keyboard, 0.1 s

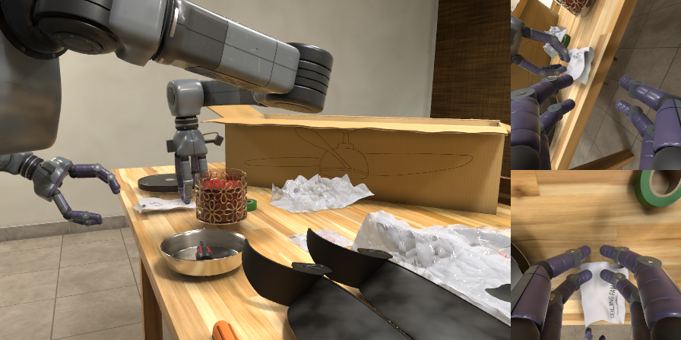R -165 271 1093, 6 100 3, 37 1 -93, 12, tips 22 -16 176, 22 16 176, -22 16 176, -22 -16 176. L -382 276 1034, 88 48 6, -38 75 -54, 70, tips 22 44 176, 22 -45 176, -22 -44 176, -22 44 176. Camera 296, 0 18 98, 100 0 0

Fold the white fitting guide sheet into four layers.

R> f1 L> d1 f1 i1 thumb 0 2 0 index 0 -1 0 middle 0 -2 0 ring 0 1 0
